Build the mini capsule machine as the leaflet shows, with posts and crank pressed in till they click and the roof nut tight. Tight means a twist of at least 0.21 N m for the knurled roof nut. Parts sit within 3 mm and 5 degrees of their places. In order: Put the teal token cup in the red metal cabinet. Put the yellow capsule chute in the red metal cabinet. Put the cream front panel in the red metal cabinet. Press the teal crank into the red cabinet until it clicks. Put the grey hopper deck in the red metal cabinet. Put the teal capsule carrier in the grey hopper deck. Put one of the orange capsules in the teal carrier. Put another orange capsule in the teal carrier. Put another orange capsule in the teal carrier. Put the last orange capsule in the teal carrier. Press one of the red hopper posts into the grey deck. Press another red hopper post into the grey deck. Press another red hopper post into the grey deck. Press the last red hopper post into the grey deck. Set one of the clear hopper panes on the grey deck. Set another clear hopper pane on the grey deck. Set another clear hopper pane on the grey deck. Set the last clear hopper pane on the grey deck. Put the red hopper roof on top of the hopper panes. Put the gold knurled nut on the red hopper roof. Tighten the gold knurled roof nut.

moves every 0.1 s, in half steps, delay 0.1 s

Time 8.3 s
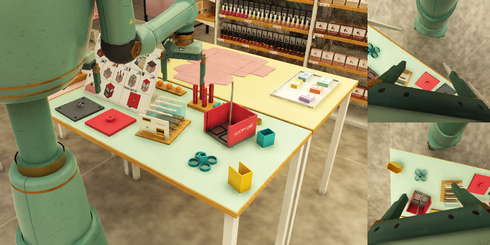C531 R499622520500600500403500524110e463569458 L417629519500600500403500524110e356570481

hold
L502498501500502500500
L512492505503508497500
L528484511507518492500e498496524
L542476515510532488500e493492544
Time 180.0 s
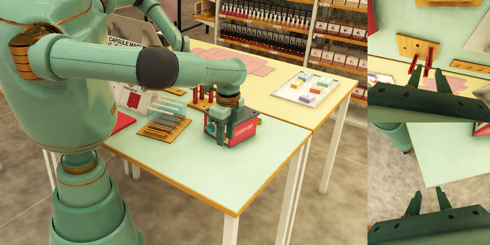C531 R530652478500600500565500576037e485571428 L511673625526591533422500563033e452583649

Le503494500
hold
L500498500
hold
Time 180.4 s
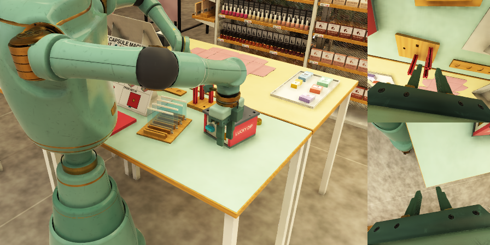C531 R530652478500600500565500576037e485571428 L511673626526591533422500563033e453583649

hold
L503510505
L508524509500502497500
L511534515
L513538516
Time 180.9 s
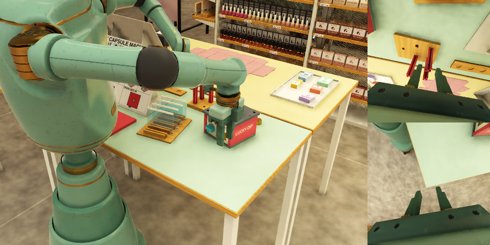C531 R530652478500600500565500576037e485571428 L512677627527591532423501563033e454584648

L510532513
L506522508
L502510504
hold
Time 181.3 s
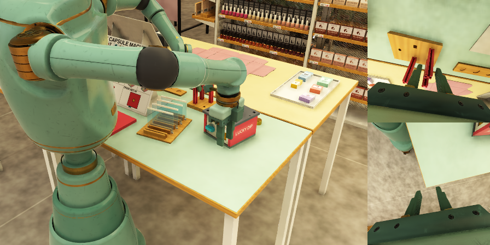C531 R530652478500600500565500576037e485571428 L514683630527591532423501564033e456586647

hold
L500500500500500500466
hold
hold
hold
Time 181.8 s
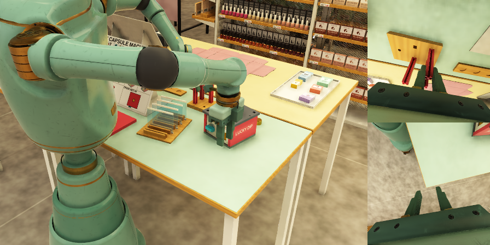C531 R530652478500600500565500576037e485571428 L514683630527591532423501564015e457587647

L500496500
L500490500
L498484499
L498474499
L500466500
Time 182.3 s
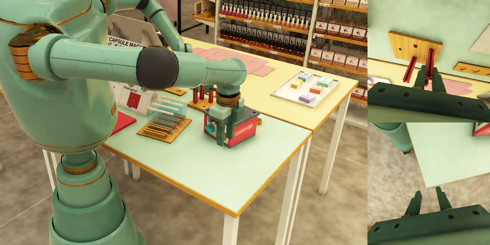C531 R530652478500600500565500576037e485571428 L514682630528591532423501564015e456586647

L500470500
L497478500
L500488500
hold
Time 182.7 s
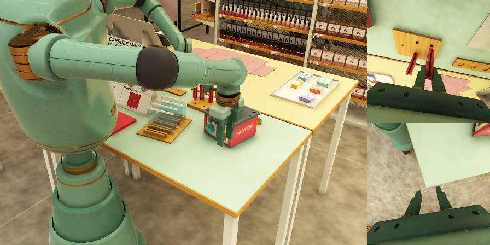C531 R530652478500600500565500576037e485571428 L514676630528591532423501564015e453584649

hold
hold
L507494495
L520486489500502500500
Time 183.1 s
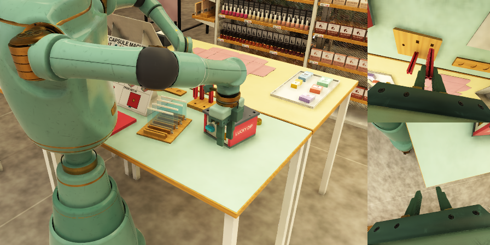C531 R530652478500600500565500576037e485571428 L515675630527591532423501563015e453584649

L546474474e537490482
L570464462500504500500e555488470
L586458455e566488460
L591456452500504500500
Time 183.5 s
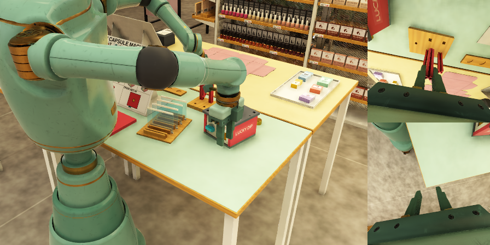C531 R530652478500600500565500576037e485571428 L526669623528591532424501565015e460582645

L590454451500506500500
L587456451500506500500
L588456449501506498500
L588456447
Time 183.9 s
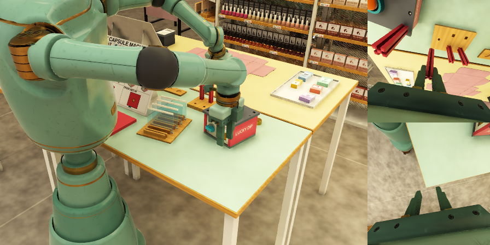C531 R530652478500600500565500576037e485571428 L546660613529591531427500568015e474580634

L582458436500506497500
L572464425500508497500e555490424
L559472413501508498500
L545480402500508500500
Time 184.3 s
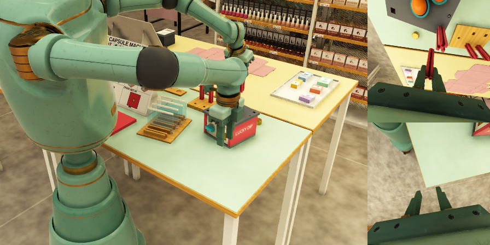C531 R530652478500600500565500576037e485572428 L564652598531591530430500571015e487578619

L529490393500508500500
L516498392501508498500
L509508404500508497500
L506516423498506499500
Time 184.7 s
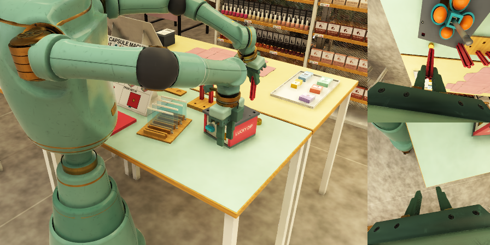C531 R530652478500600500565500576037e485572428 L570650575532590528434500575015e495579602

L504520456
L500520484
L498514499
L497508500
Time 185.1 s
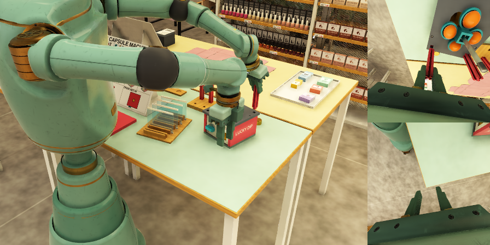C531 R530652478500600500565500576037e485572428 L570655567533591527435500576015e497583593

L498504499
hold
hold
hold
L498504499500502500500
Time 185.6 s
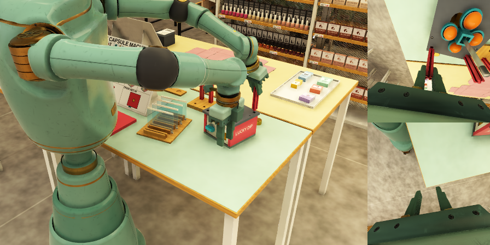C531 R530652478500600500565500576037e485572427 L570656567533591527436501576015e497584593

L498512499
L498516499
L498518499
L497516500
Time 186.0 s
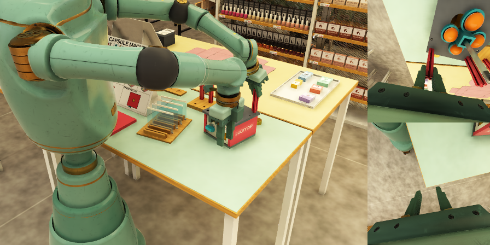C531 R530652478500600500565500576037e485572427 L570658567533591527436500577015e497585592

L497514500
L498508499500500500500
hold
hold
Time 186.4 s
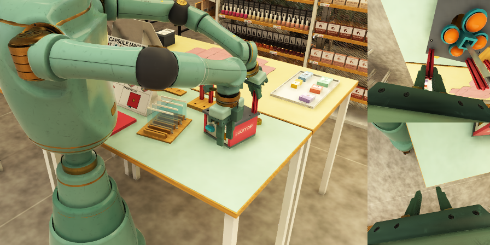C531 R530652478500600500565500576037e485572428 L570660567533590527436500577015e497586592

L498508499500502500518
hold
hold
hold
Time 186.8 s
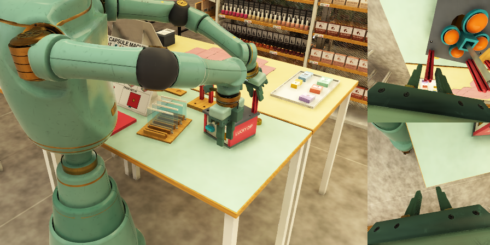C531 R530652478500600500565500576037e485572428 L570661567533590527437500577033e496587592

L497494500
L493482496e502482504
L487468491
L483454486
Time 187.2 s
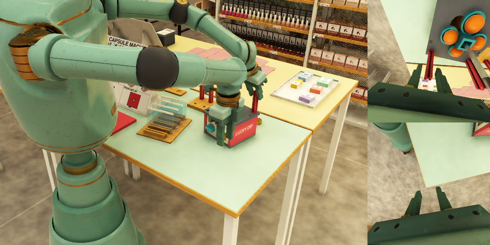C531 R530652478500600500565500576037e485571427 L569659566533590527437500578033e497585592

L479448487
L481454507497510503500
L485466532496524507500
L489478565494540513500
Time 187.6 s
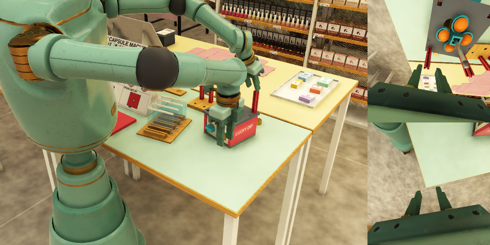C531 R530652478500600500565500576037e485571428 L565649566534591524441500581033e496579598

L488486587493550515500
L483494599493556518500
L478500600494556519500
L470508596496554517500
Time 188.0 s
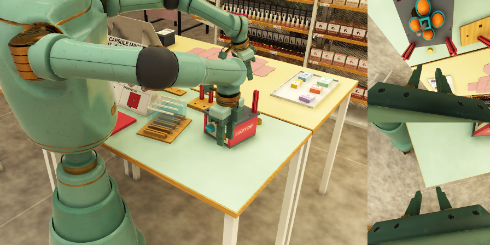C531 R530652478500600500565500576037e485571428 L562647585529595508475500597033e488578617

L460518592498554517500
L451526590501552517500e461510548
L445532585501550517500e461508543
L439538580503548515500
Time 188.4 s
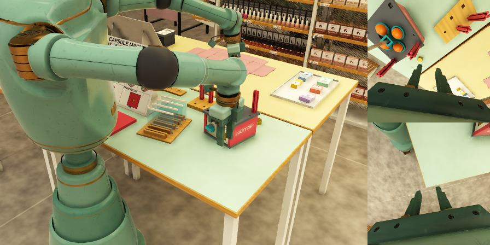C531 R530652478500600500565500576037e485571428 L553651605517598497515500599033e479581630

L435544579505546515500
L435546576507544514500
L437546573508542512500
L442548564506538511500
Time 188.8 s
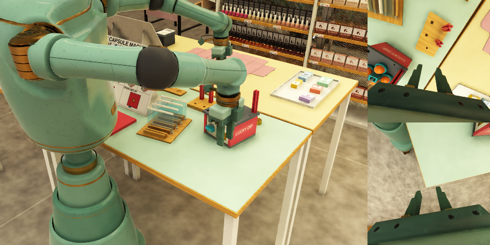C531 R530652478500600500565500576037e485571428 L540661622506600497547500588033e470584638

L453550552506530508500
L473542532503518505500
L491528511
L500514500502500501500
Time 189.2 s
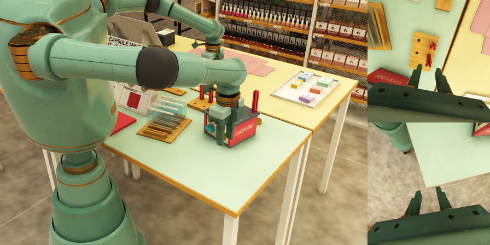C531 R530652478500600500565500576037e485571428 L532671631500600499563501578033e465588641

L500506500
L500502500
hold
hold
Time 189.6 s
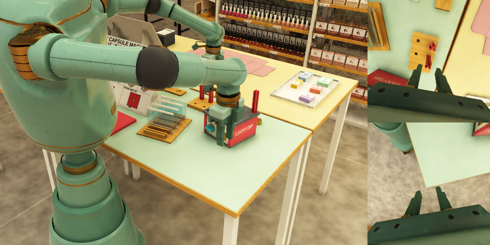C531 R530652478500600500565500576037e485571428 L532672631500600500563500578033e466589640

hold
L498512499
L498526499500498500500
L500538500
L500542500501498498500
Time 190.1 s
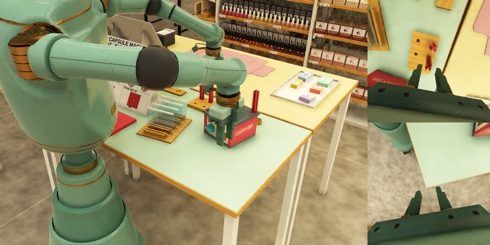C531 R530652478500600500565500576037e485571428 L532675631499600500562501578033e467590639

L500536497
L498524499
L498512499
L500504500
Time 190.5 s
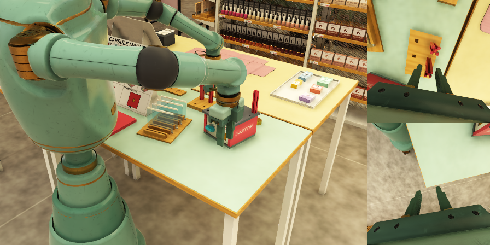C531 R530652478500600500565500576037e485571428 L532683631500600500561500579033e468594637

hold
L500498500498500499466
hold
hold
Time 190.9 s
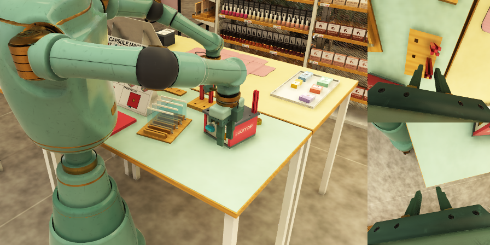C531 R530652478500600500565500576037e485571428 L532683630500600500561500579016e468595637

hold
L498498499
L498492499
L500482500
L500472500
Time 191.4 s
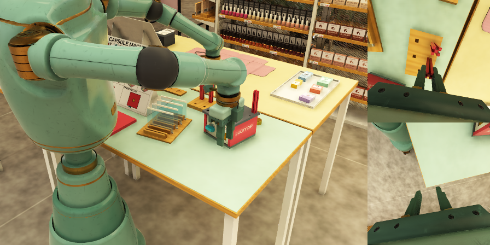C531 R530652478500600500565500576037e485571428 L532683630501600500561500579015e468594637

L498466499
L497470500
L497478500
Le504488501
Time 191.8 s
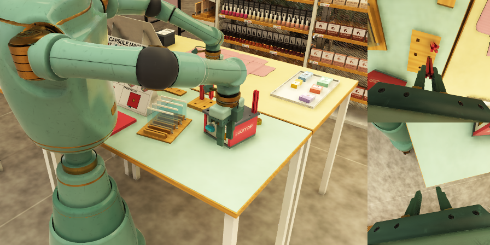C531 R530652478500600500565500576037e485571428 L532677630501600500561500579015e466591639

L500496500
hold
hold
L497492492
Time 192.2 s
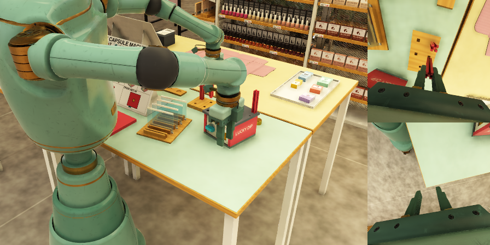C531 R530652478500600500565500576037e485571428 L532675630500600500561500579015e467590640

L496486478500502500500
L494474452502506501500
L490462426500508503500
L488454410499508502500
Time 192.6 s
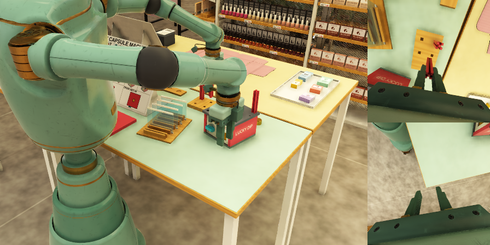C531 R530652478500600500565500576037e485571428 L531672625500600500563500578015e466588640

L487454405499510502500
L487456402499510502500
L486458400499510502500
L484460402500510500500
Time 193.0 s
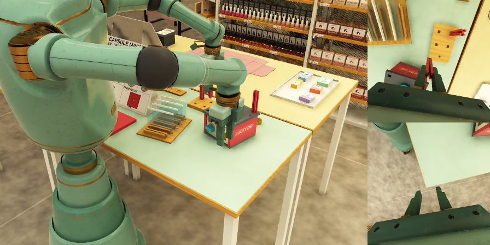C531 R530652478500600500565500576037e485571428 L529663605500600500568500573015e469585639

L486462403500510500500
L487464402497512500500e537482466
L487470405497512500500
L490482420499508502500
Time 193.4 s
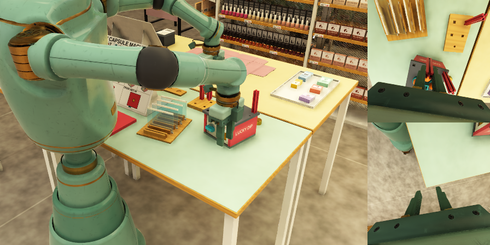C531 R530652478500600500565500576037e485571428 L526655584500600499574500568015e476581633

L491496440499506502500
L495510466
L496518489
L498514499
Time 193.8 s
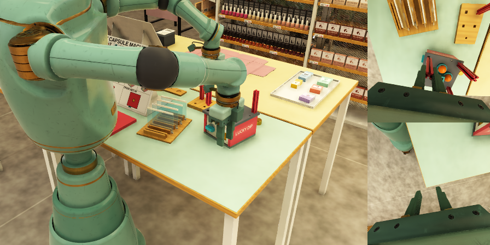C531 R530652478500600500565500576037e485571428 L524653570499600499577501564015e482581626

L500506500
L498502499
hold
hold
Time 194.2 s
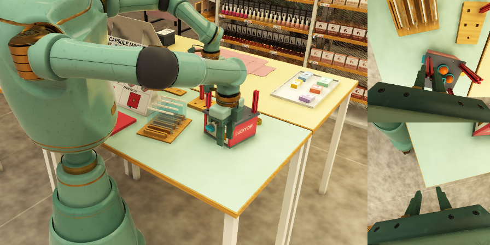C531 R530652478500600500565500576037e485571428 L524656570499600499577501564015e482582626

hold
L499506502
L499514502501502498500
L499516502
L499516502
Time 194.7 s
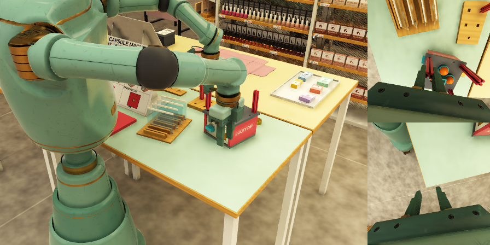C531 R530652478500600500565500576037e485571428 L524657570500600499577501564015e482583626

L499516502
L499514502
hold
L499506502
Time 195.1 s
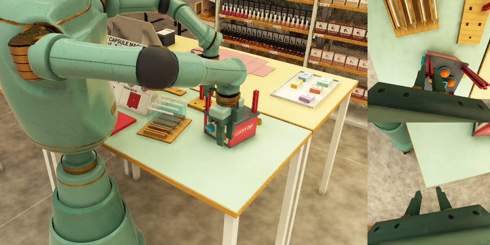C531 R530652478500600500565500576037e485571428 L524660570500600499577500563015e482585626

hold
hold
L499506502500500500518
hold
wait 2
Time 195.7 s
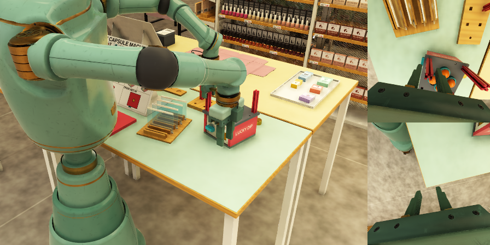C531 R530652478500600500565500576037e485571428 L524661571500600499577501563033e482585626

L498488499
L498474499
L500458500
L497444500
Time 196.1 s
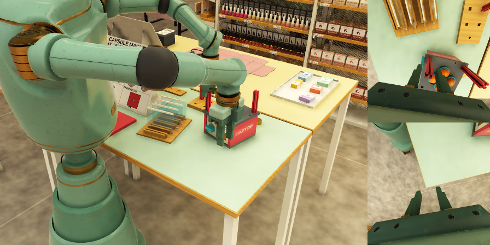C531 R530652478500600500565500576037e485571428 L524659571500600499578500563033e481584626

L498448511500498500500
L499468528500496500500
L498492554500494500500
L498512582502494501500
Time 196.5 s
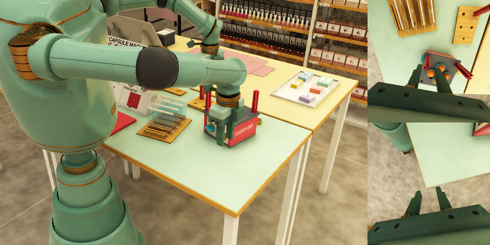C531 R530652478500600500565500576037e485571428 L524649573501600499576500564033e479579629

L497524598502492501500
L496526602500492500500
L496528602500492500500
L493528603500490500500
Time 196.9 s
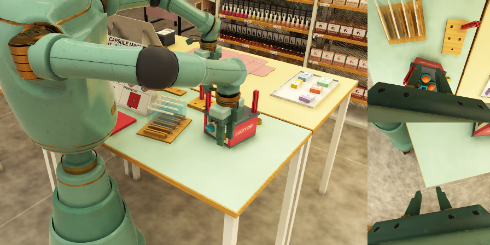C531 R530652478500600500565500576037e485571428 L523653593500600499573500569033e470581639

L496528602501490498500
L496528602503492500500
L496528600502492501500
L496528600500490500500
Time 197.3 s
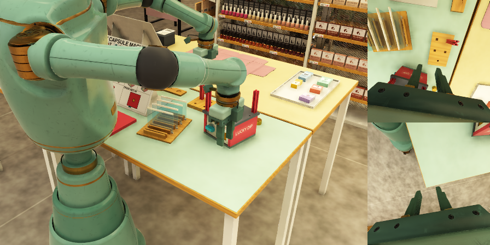C531 R530652478500600500565500576037e485571428 L522660615500600500568500573033e460583645

L494532593501492498500
L495536580501492498500e486504507
L498534554e500504500
L499526526
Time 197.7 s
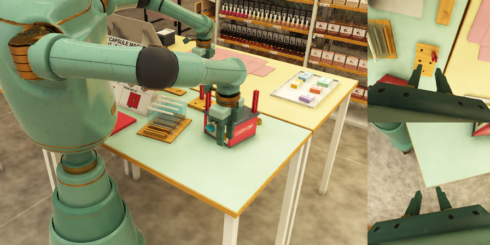C531 R530652478500600500565500576037e485571428 L521667635500600499563501577033e456584647

L500518506
L500512500
hold
hold
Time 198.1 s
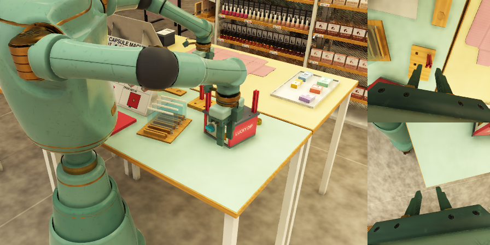C531 R530652478500600500565500576037e485571428 L522672639500600500563500578033e457586647

hold
hold
L500514500500496500500
L500530500500492500500
L499540502500492500500
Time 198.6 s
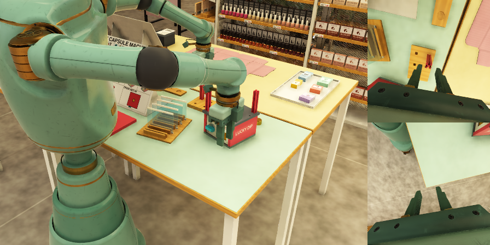C531 R530652478500600500565500576037e485571428 L522673639500600500562500579033e457586646

L498542499
L498536499500498500500
L500526500
L500514500
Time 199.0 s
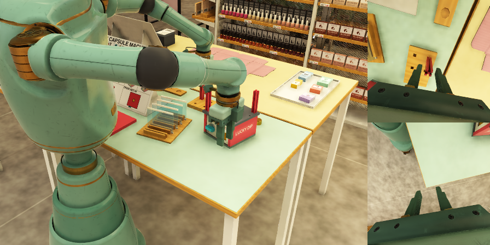C531 R530652478500600500565500576037e485572428 L522682639500600500559500581033e460590644

L499502502501500498500
hold
L498498499500500500466
hold
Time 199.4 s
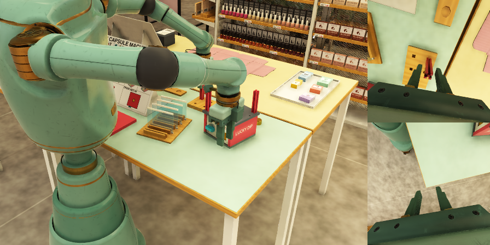C531 R530652478500600500565500576037e485571428 L522683639500600500559500581033e460591644

hold
hold
hold
L499492502
L499484502
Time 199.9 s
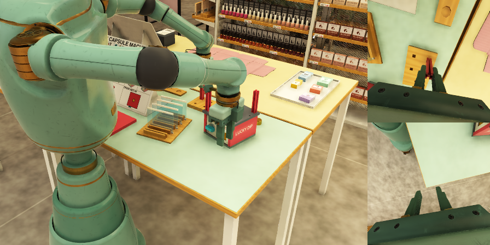C531 R530652478500600500565500576037e485572428 L522683639500600500559500581015e460591644

L500472500
L498464499
L498468499
L500478500
